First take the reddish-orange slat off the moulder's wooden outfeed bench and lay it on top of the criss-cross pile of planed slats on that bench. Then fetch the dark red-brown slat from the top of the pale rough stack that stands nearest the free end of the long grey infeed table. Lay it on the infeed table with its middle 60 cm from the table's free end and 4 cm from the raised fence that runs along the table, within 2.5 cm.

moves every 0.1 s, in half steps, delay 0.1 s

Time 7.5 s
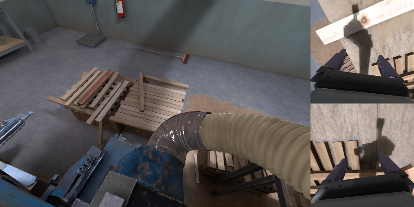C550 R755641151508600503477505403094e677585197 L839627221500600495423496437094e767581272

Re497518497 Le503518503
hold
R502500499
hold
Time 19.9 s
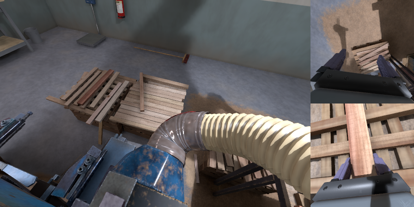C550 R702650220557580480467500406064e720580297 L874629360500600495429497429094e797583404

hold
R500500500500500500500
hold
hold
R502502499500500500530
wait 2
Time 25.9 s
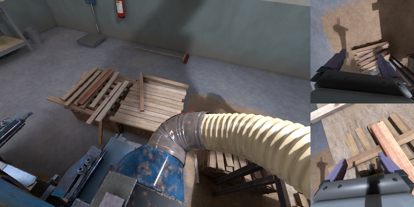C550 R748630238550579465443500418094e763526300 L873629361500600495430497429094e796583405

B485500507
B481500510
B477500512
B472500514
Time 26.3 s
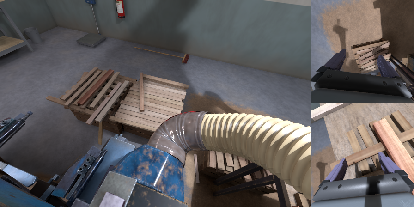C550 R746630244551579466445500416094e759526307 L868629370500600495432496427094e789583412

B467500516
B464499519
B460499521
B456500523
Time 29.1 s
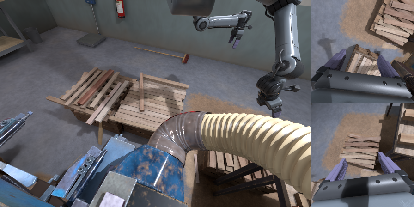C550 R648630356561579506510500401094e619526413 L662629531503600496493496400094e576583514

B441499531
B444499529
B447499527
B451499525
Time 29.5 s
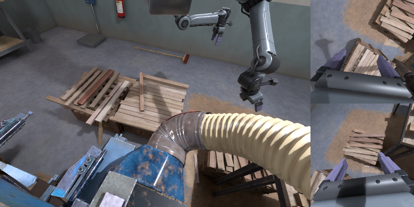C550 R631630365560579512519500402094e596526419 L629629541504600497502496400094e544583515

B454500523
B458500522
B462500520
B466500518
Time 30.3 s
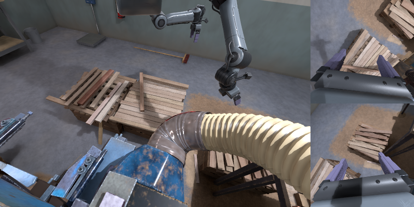C550 R608630374559579518530500405094e568526424 L587629548504600497513496401094e506583514

B488500506
B493500504
hold
B498502501
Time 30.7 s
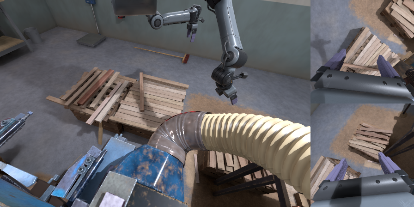C550 R606630375559579519531500405094e565526424 L582629549504600497514496401094e501583513

B495505503
B491508506
B488511509
B485515511
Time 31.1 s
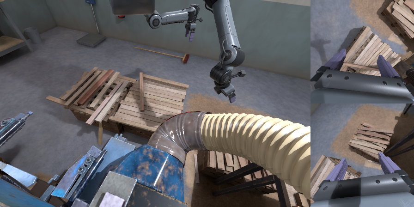C550 R603630379558579520533500405094e561526428 L577629553504600497516497401094e496583516

B482518513
B478521515
B475524517
B473526520
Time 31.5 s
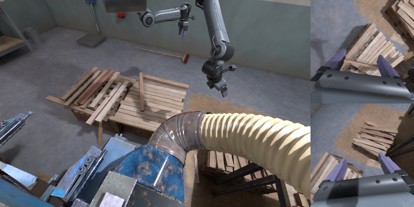C550 R594630391557579523537500407094e550526438 L560629564504600497521496402094e481583524

B470529522
B467532523
B465534525
B462536527
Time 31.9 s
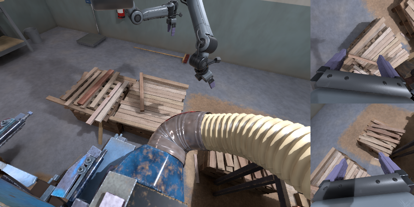C550 R579630410555579527543500410094e532526453 L533629579504600498527496404094e457583533

B460539529
B457541530
B455542531
B453544533
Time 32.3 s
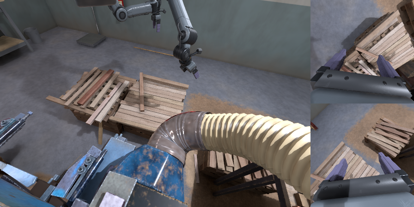C550 R558630432553579532552500414094e507526471 L496629596505600498536496407094e425583544

B452545534
B451547535
B450548536
B448549536
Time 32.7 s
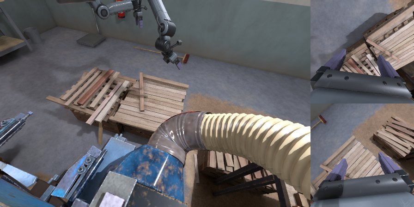C550 R531630455549579537560500420094e476526488 L452629612505600499546496411094e387583552

B447550537
B446550538
B446550538
B446551538
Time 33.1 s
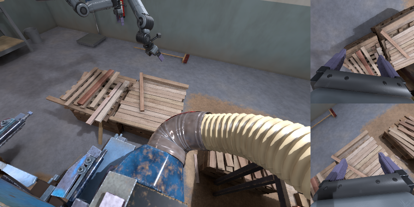C550 R499630477544579542569500428094e441526503 L403629623505600499556496417094e345583556

B446551538
B446551538
B447550538
B447549537
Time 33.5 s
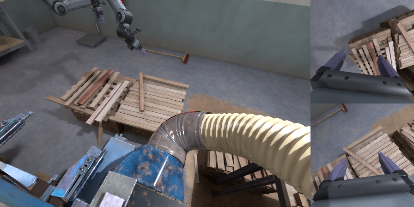C550 R465630495539579547577500436094e404526514 L352629629505600500565496424094e302583555

B448549536
B449548536
B451547535
B452546534
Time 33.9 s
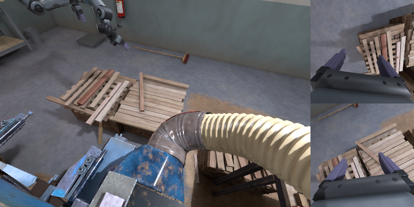C550 R431630508534579551584500445094e368526520 L303629629505600500573496432094e262583550

B454544533
B455542531
B457540530
B460538529
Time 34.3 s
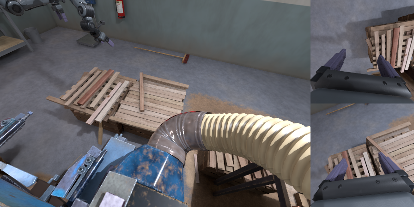C550 R399630516529579554589500454094e336526522 L261629624505600501579496439094e228583542

B462536527
B465534525
B468532523
B470529521
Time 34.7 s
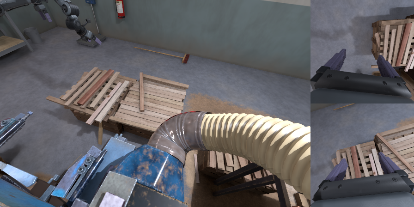C550 R374630520524579556592500461094e310526522 L227629617505600501584496446094e201583533

B473526519
B476524517
B479521515
B482518513
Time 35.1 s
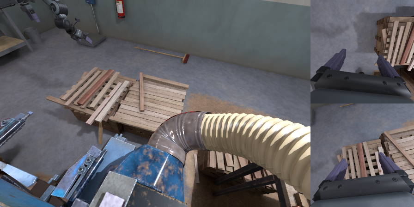C550 R356630522521579558594500466094e292526520 L204629611505600501587497450094e183583525

B485514511
B488511509
B492508506
B495505503
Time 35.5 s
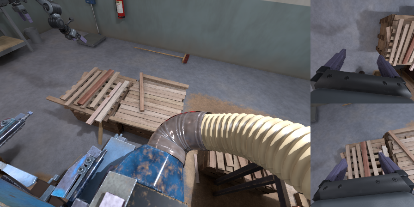C550 R347630523519579558595500468094e283526519 L193629607505600501588496453094e174583521

hold
hold
hold
hold
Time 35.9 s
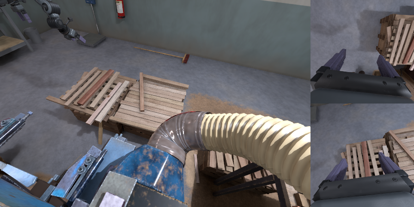C550 R347630523519579558595500469094e282526519 L193629607505600502588496453094e173583521

hold
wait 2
R500502500 L500502500
R500508500e500508500 L500508500e500508500
R500518500e500518500 L500518500e500520500
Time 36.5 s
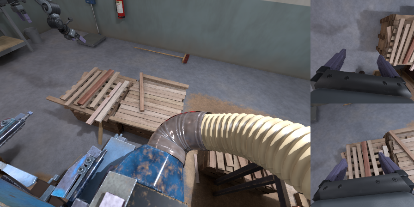C550 R347631523519579558595500469094e282526519 L193629607505600502588497453094e173583521

R500526500e500528500 L500526500e500528500
R500534500e498534501 L500534500e500534500
R500542500e500540500 L500542500e500538500
R500548500e502544499 L499548498e502542499
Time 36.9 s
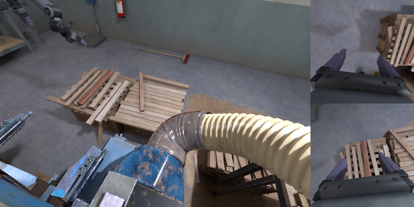C550 R347639523519579558595500469094e282534519 L192638607505600501588497453094e173591521

R500548500e502544499 L500548500e502542499
R500546500e502542499 L500546500e502542499
R500542500e500540500 L500542500e500542500
R499542498e500542500 L500542500e500542500
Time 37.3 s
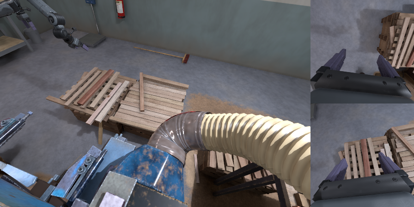C550 R347649523519579558595500469094e283544519 L192648607505600501588496453094e174600521

R499540498e498542501 L500540500e500542500
R500540500e500542500 L500540500e500542500
R500542500e500542500 L500542500e500542500
R500544500e500542500 L500544500e502542499
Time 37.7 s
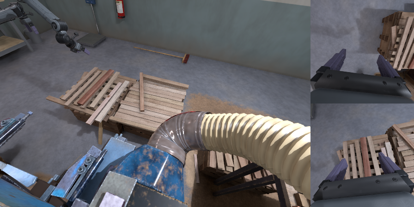C550 R347658523519579558595500469094e283553519 L192657607505600501588497453094e173609521

R500542500e500540500 L500540500e500540500
R500538500e500538500 L500538500e500540500
R500536500e500538500 L500536500e500540500
R500540500e500540500 L500540500e500540500
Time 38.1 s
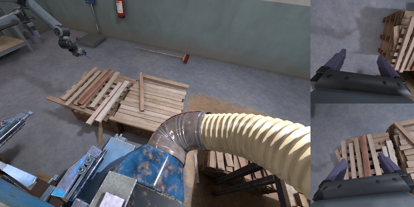C550 R347667523519579558595500469094e283562519 L193666607505600501588496453094e173618521

R500540500e500540500 L500540500e500540500
R500538500e498540501 L500538500e500540500
R500538500e500540500 L500538500e500540500
R500542500e500540500 L500542500e500540500
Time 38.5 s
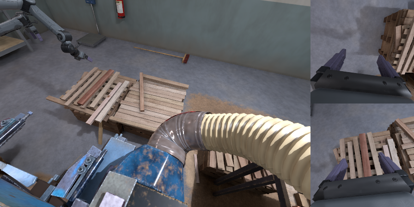C550 R347675523519579558595500469094e283569519 L193673607505600502588496453094e173625521

R500542500e500540500 L500542500e500540500
R500540500e500540500 L500540500e500540500
R500538500e500540500 L500538500e500540500
R500538500e500540500 L500538500e500540500
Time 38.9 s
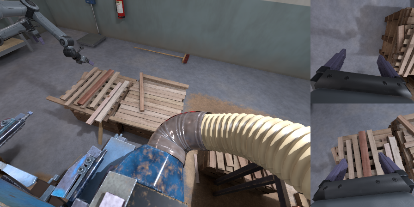C550 R347685523519579558595500469094e283580519 L193684607505600501588496453094e174636521

R500540500e500540500 L500540500e500540500
R500540500e500540500 L500540500e500540500
R500540500e500540500 L500538500e500540500
R500538500e498538501 L500538500e500540500
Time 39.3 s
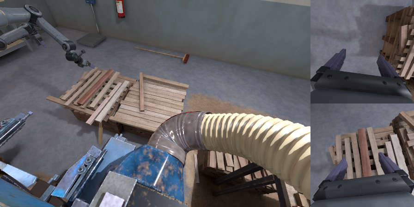C550 R347694523519579558595500469094e283589519 L193692607505600501588496453094e173644521

R500532500e498536501 L500534500e498540501
R500524500e496532501 L500526500e495536504
R500516500e498522501 L500516500e497524503
Le500510500
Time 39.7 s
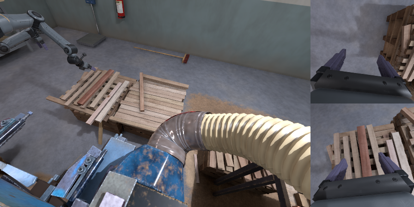C550 R346699522519579558595500469094e282595519 L193698607505600501588497453094e173652521

R501502502
hold
hold
L500502500
hold
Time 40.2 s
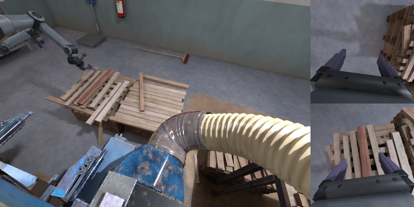C550 R347699523519579558595500469094e282596519 L193698607505600501588497453094e173652521

R500508500
R501520502e521496500
R502538506e539494498
R504554507500502500500
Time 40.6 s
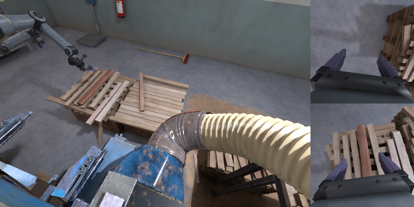C550 R347704523519579559595500469094e287595519 L192698607505600501588497453094e173652521

R504570507
R502582508
R505586509500502500500e526550482
R505586511
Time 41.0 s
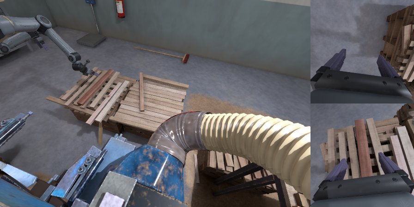C550 R348721525520579558595500468094e293604516 L193698607505600501588497453094e173652521

R505578509500502500500
R504566507
R504550505e502540480
R501532504e490528488
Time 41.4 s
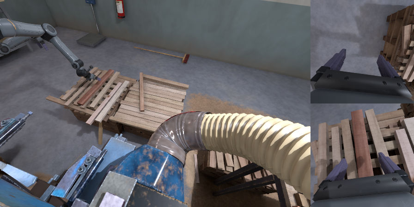C550 R349736527520579558594500467094e297614511 L193698607505600501588496453094e173652521

R499516502e492514494
R500504500500502500500
hold
hold
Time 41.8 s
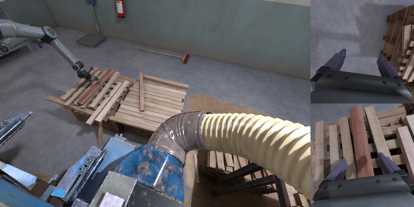C550 R349738527521579558594500466094e296616510 L193698607505600502588497453094e173652521

R500516500e494516494
R500532500e489532485
R497546497499500498500e493542477
R499554496e495548470
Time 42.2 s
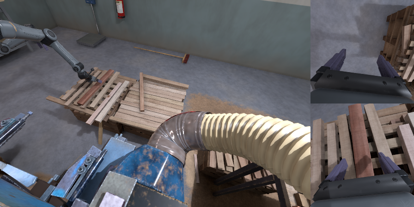C550 R349744527521579558594500466094e295622507 L193698607505600501588497453094e173652521

R501550498e493548469
R500540500e491542471
R498530501e493530477
R500522500e497522482
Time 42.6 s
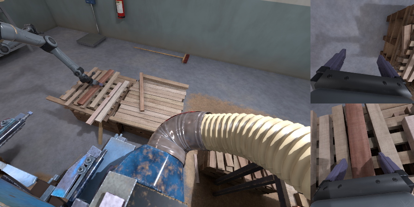C550 R349753527521579558594500466094e294631500 L193698607505600501588497453094e173652521

R502510499
hold
hold
hold
R498500501500500500460
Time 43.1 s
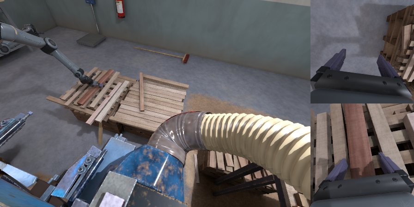C550 R349755527521579558594499466094e294632499 L193698607505600501588497453094e173652521

R500500500500500500460
R500500500500500500460
hold
hold
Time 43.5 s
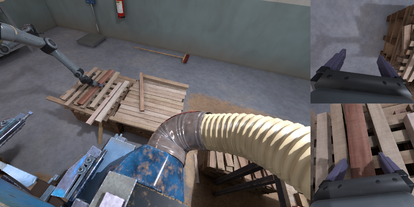C550 R349755527521579558594499466087e293632499 L193698607505600501588497453094e173652521

R500500500500500500460
R500500500500500500460
R502500499500500500490
R502498499500500500490
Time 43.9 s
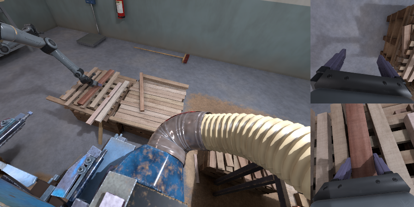C550 R349755527521579558594500466064e294632499 L192698607505600501588497453094e173652521

R502490499500500500490
R502476499
R501454502
R501436504
R503418503
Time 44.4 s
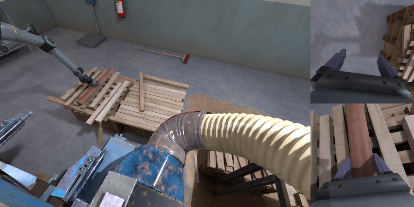C550 R348748527521579558594500466064e290626505 L192698607505600501588497453094e173652521

R504408501
R504402499500496500500
R506402498500494500500e471450528
R510400497502492499500e492444528
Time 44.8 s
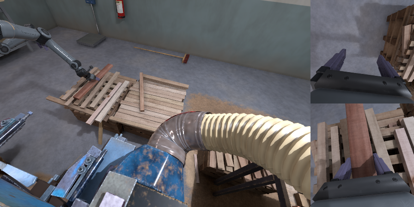C550 R349728526520579558595500468064e282615512 L192698607505600501588497453094e173652521

R511398496502492499500e505446524
R513394494502492499500e514448519
R510394493502490499500e526450515
R511394495502490499500e538446514
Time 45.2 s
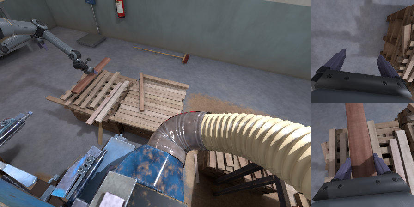C550 R350707525516579559597500475064e284604517 L192698607505600501588497453094e173652521

R513394494502490499500e550436514
R513394494502490501500e568416511
R513394494502492501500e570398504
R511394495502492501500e568378496
